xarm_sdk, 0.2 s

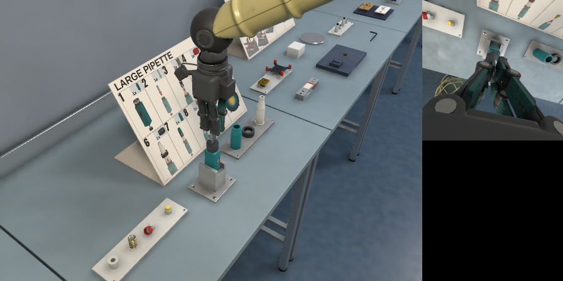R 816 -206 1006, 0 0 -100, 0 -100 0, 5. Camera 418 377 1554, 43 -63 -65, -82 -57 0
arm.set_servo_cartesian([816.5, -205.9, 1006.2, 179.9, -0.1, 0.1])
arm.set_gripper_position(41)

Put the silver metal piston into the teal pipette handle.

arm.set_servo_cartesian([816.7, -206.2, 1002.9, 179.9, -0.2, 0.1])
arm.set_gripper_position(0)
